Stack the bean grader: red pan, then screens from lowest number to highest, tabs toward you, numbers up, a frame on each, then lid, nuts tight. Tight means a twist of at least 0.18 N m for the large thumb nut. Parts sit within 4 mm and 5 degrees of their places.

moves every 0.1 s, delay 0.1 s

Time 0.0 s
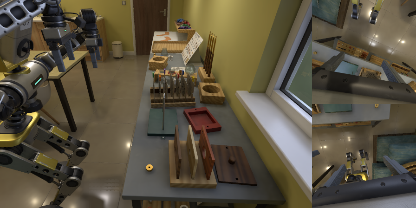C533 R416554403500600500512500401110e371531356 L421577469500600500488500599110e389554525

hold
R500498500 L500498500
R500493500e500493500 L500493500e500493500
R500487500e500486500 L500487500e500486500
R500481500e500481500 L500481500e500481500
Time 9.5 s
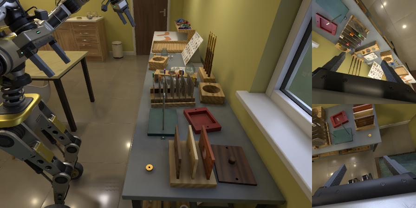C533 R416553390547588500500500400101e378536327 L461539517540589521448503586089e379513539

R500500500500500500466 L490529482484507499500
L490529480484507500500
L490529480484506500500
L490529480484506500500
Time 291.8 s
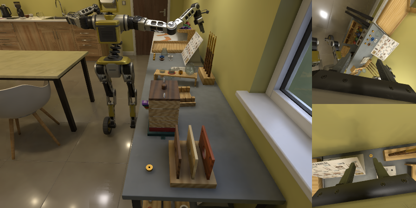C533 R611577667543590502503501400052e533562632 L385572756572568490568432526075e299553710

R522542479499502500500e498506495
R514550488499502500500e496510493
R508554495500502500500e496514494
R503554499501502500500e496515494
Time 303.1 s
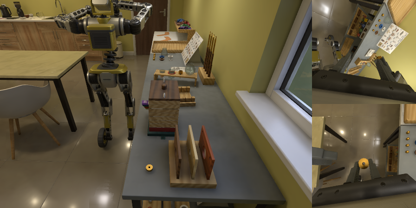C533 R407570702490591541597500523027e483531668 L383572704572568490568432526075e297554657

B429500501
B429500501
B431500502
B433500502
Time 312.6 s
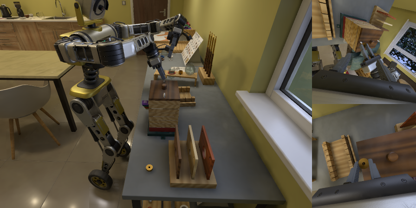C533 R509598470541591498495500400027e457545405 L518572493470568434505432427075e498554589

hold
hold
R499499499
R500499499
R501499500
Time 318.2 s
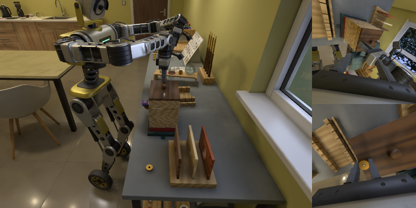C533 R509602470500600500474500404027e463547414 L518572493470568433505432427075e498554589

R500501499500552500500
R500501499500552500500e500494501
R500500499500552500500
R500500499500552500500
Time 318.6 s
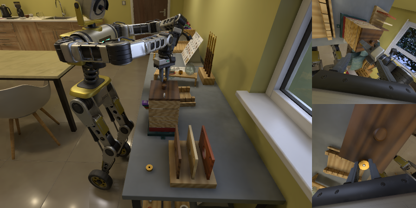C533 R509602470500600500414500450027e463546414 L518572493470568433505432427075e498554589

R500500499500552500500
R500500499500553500500
R500500499500553500500
R500500499503557503500
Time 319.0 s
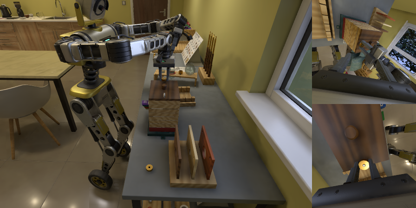C533 R509602470503600498402503521027e462544414 L520572492472568433507432427077e498554588

R500500499507562506500
R500499499512567510500
R499499499518570512500
R498498503500490502500 L497499504500500500500
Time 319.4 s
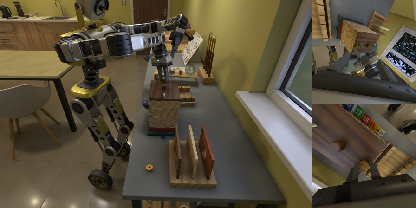C533 R509602469516597484436523574029e463539417 L522571488474568431512431428082e499553586

R499499503 L496502509
R499500504507485505500 L500501502498503498507
hold
L500500500
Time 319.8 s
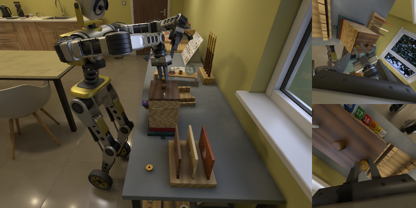C533 R509602469517597484430523568028e463539417 L522571489475568431513432428082e499553587

R498500503501499501518 L500498503500501500493
L501489516
R500500501 L502481531
L502476537
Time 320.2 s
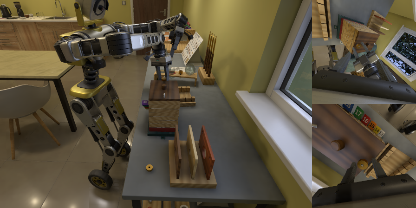C533 R509602470516598485429522567046e463539417 L522569492474568431512431428077e499553588

R500500500502500500500 L501478531
L500488517
L500496506
L500500500
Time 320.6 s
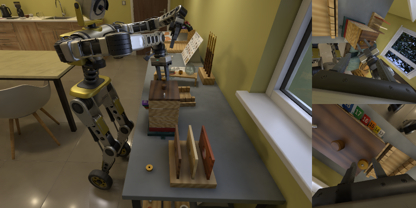C533 R509602470516598486430522568046e463540416 L522561504475567431512431429075e495550595

hold
R500500501 L500500500
hold
hold
hold
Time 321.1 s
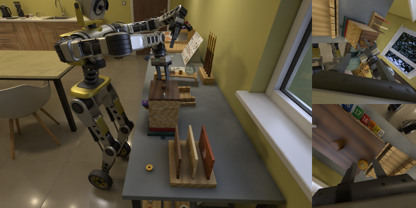C533 R509602470516598486430521568046e463540416 L522561504474568431512431428075e495550595

R500500501503500503500
R500499501507500508500
R500499500509500511500
R500500500510499511500
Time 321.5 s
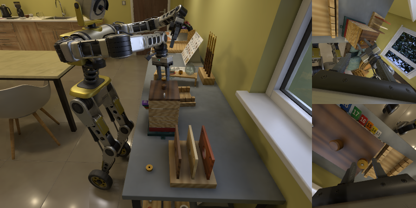C533 R509601470509599493429511569046e463541416 L522561504474568431512431428075e495550595

R500501501507499508500
R499501500503500504500
hold
hold
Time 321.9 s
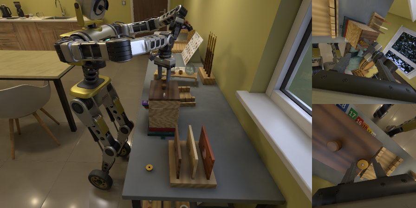C533 R509602470499600501428499569046e463544415 L522561504474568431512431428075e495550595

R501500500500497500494
R501500500500479499500
R500500500500459499500
R500500500500449500500
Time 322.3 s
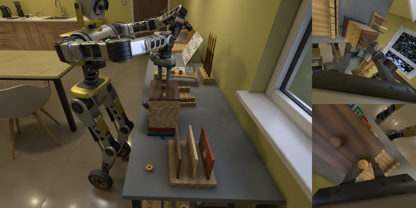C533 R509602470500600501415499552040e463544415 L522561504474568431512431428075e495550595

R500501499500447500500
R500501499501448499500
R500500500501448499500
R500500500500447500500e500501500
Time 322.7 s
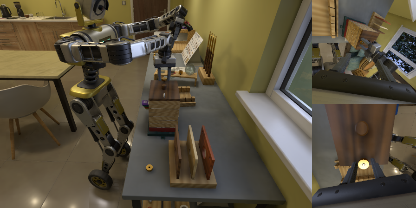C533 R509602470500600501403500477040e463546414 L522561504474568431512431428075e495550595

R500501500500447500500
R501501499500448500500
R501501499500448499500
R500500500501448499500
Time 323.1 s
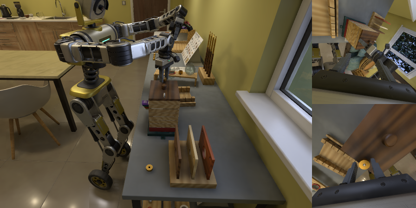C533 R509602470499600501448500415040e463547414 L522561504474568431512431428075e495550595

R500500500501451500500
R500500500500469500500
hold
hold
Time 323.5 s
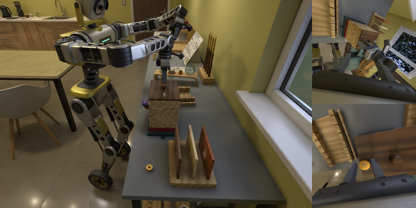C533 R509602470499600501502501400040e463549414 L522561504474568431512431428075e495550595

R500500500500500500460
hold
hold
hold
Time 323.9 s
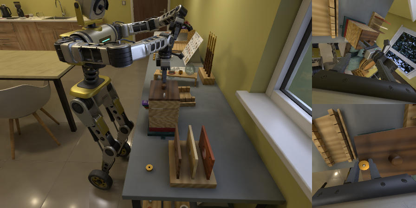C533 R509602470499600501502501400027e463549414 L522561504474568431512431428075e495550595

R500500501500504500500
R500500501500522500500
R500500501500542500500
R500500501500551500500e500493501
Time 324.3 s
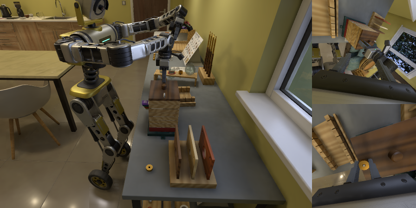C533 R509602470499600501480501402027e463549414 L522561504474568431512431428075e495550595

R500500501500553500500
R500500501500553501500
R500500501500553501500
R500500502500553501500
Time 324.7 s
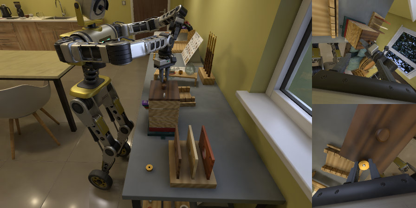C533 R509602470500600501416500445027e463546414 L522561504474568431512431428075e495550595

R500500502500553501500
R500500502500553501500
R500500502500553502500
R500500502500553502500
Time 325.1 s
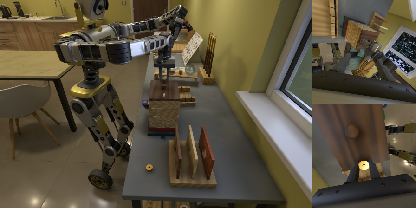C533 R509602470500600501402500521027e463545414 L522561504474568431512431428075e495550595

R500500502500553502500
R500500502500553501500
R500500502500553501500
R500500502501553501500e499495500
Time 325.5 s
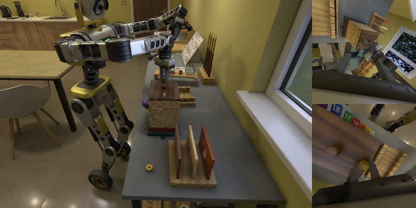C533 R509602470500600500447500585027e463544414 L522561504474568431512431428075e495550595

R500500502501553501500
R500500502500552501500
R500500502501552501500
R500500502501553501500
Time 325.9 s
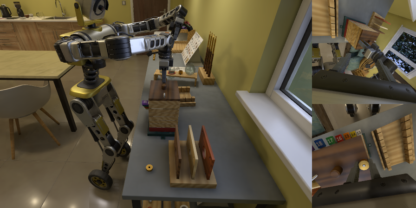C533 R509602470500600500522500597027e462542415 L522561504474568431512431428075e495550595

R500500502500553501500
R500500502500553501500e499492502
R500500502501553501500
R500500502501553501500
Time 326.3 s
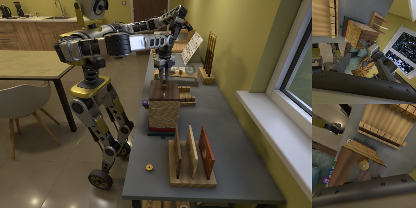C533 R509602470500600500585500552027e462540415 L522561504474568431512431428075e495550595

R500500502500553501500
R500500502500553501500
R500500502501549501500
R500500502501531501500
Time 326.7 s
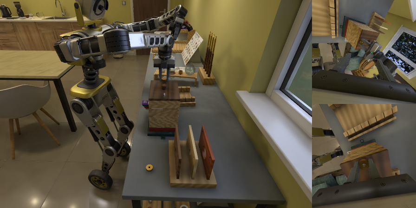C533 R509602470500600500597500476027e462537416 L522561504474568431512431428075e495550595

hold
hold
R500500502501500501500
hold
R500500502501500501515
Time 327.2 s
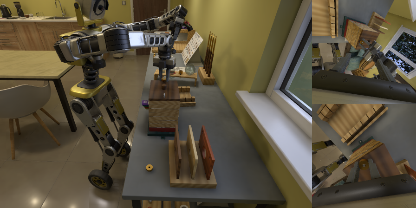C533 R509602470500600500591500459027e462536416 L522561504474568431512431428075e495550595

R500500502501499501513
hold
hold
R499500498500497500500
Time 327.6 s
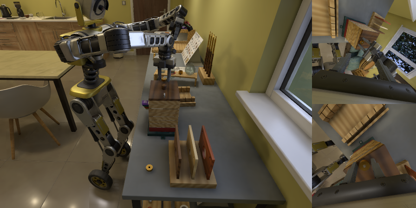C533 R509602470500600501591501459040e462536416 L522561504474568431512431428075e495550595

R499500499500479500500
R500500500500458500500
R500500500500449500500
R501500501500448499500
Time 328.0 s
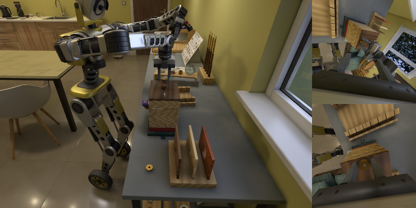C533 R509602470499600501600501499040e462538416 L522561504474568431512431428075e495550595

R500500501501448499500
R500500500501447500500
R500500499500447499500
R500500500500448499500
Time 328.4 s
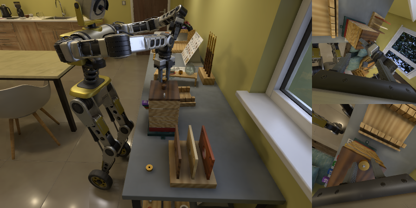C533 R509602470499600501571500570040e462541415 L522561504474568431512431428075e495550595

R500501500500448499500
R500500501500448500500e500502500
R500500501500448500500
R500500500501447499500
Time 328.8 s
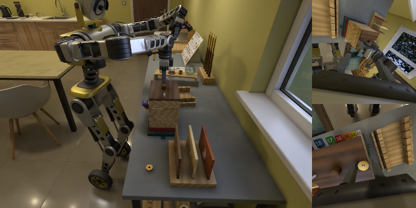C533 R509602470499600501501499600040e463542415 L522561504474568431512431428075e495550595

R500500500501447499500
R500500500500448500500 L500500500
R500500500500448500500
R500500500501448499500
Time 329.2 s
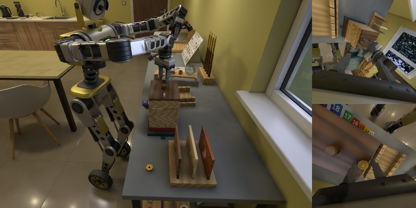C533 R509602470499600501430499571040e463544415 L522561504474568431512431428075e495550595

R500500500501448499500
R500500500500447499500
R500500500500447500500
R500500500500448500500
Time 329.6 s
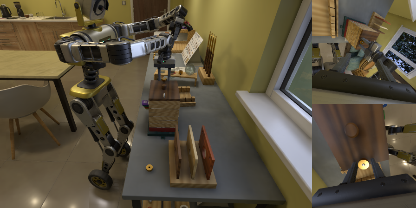C533 R509602470500600501400500500040e463546414 L522561504474568431512431428075e495550595

R500500500500448499500e500499500
R500500500500448499500
R500500500501448500500
R501500500501447500500
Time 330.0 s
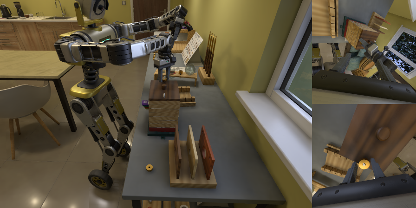C533 R509602470500600501429500430040e463547414 L522561504474568431512431428075e495550595

R500500500500447499500
R500500500500448499500
R500500500500448500500
R500500500500451500500
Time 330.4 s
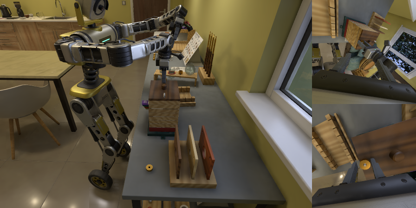C533 R509602470499600501499501400040e463548414 L522561504474568431512431428075e495550595

R500500500500469500500
hold
hold
R500500501500500500460
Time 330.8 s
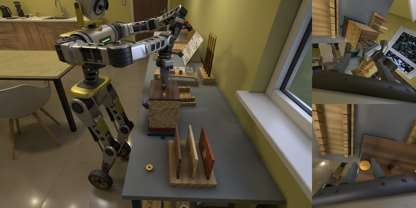C533 R509602470499600501536501407040e463549414 L522561504474568431512431428075e495550595

hold
R500500500
hold
R499500502501504500500
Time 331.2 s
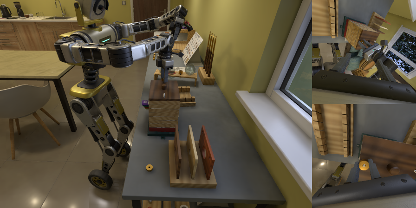C533 R509602470499600500536500407027e463549414 L523561504474568431512431428075e495550595

R499500502501522500500
R499500503500541500500
R499500503500551500500
R499500503500553500500
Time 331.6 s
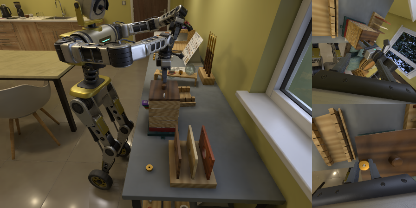C533 R509602470500600500495500400027e463549414 L523561504474568431512431428075e495550595

R499500503500553501500e500496501
R499500503500553501500
R499500503500553501500
R499500503500553501500
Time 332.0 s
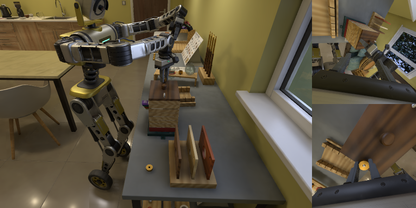C533 R509602469500600501426500433027e463547414 L522561504474568431512431428075e495550595

R499500503500553501500
R499500504500554501500
R499500504500554501500e501495503
R500500504500553501500e500494502
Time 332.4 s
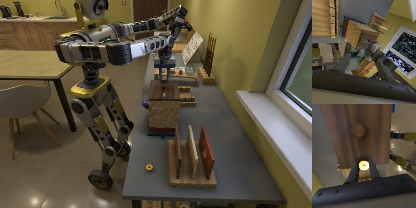C533 R509602469500600500400500506027e463547414 L522561504474568431512431428075e495550595

R500500504501553501500e501495503
R500500504501553501500
R500500504501553501500
R500500504501553501500
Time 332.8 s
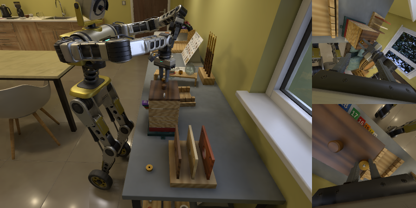C533 R509602469500600500433500574027e463544414 L522561504474568431512431428075e495550595

R500500504501553501500
R500500503501553501500
R500500503501554501500
R501500503501554501500
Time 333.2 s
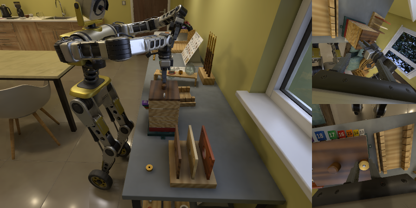C533 R509603470500600500505500600027e463543414 L522561504474568431512431428075e495550595

R501500503501553501500
R500500503501553501500e500491503
R500500503501554501500
R500500502501554501500
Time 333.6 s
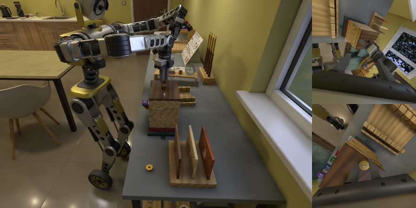C533 R509603470500600500575500566027e462540415 L522561504474568431512431428075e495550595

R500500502501553501500
R500500502500553501500
R500500502500553501500
R500500502500549501500
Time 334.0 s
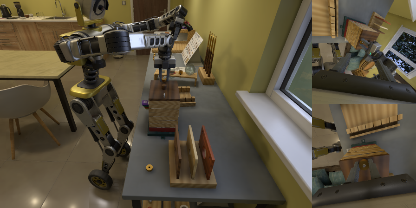C533 R509603470500600501600500493027e462538416 L522561504474568431512431428075e495550595

R500500502500531501500
hold
hold
hold
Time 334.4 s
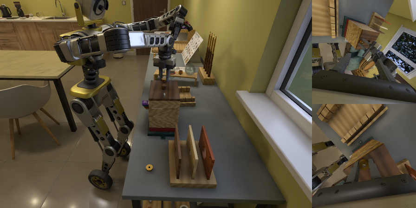C533 R509603470500600501590500457027e462536416 L522561504474568431512431428075e495550595

R499500502501500501515
R499500502501500501513
hold
hold
R500500499500489500500 L500500499
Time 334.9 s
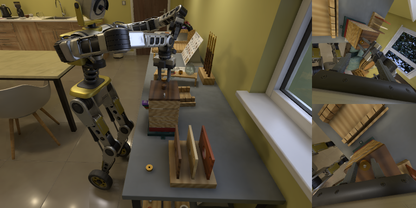C533 R509603470499600501590501457040e462536416 L522561505474568431512431428075e495550595

R500500499500468499500
R500500499500453499500
R500500500500448500500
R500500501500447500500 L500500501
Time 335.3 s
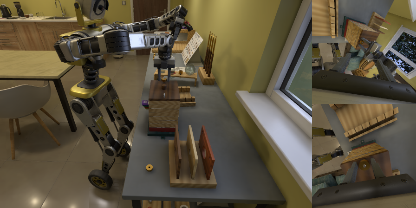C533 R509603470500600501600500497040e462538416 L522561504474568431512431428075e495550595

R500500501500447499500
R500500500500448499500
R500500500501448500500
R501500500501448500500
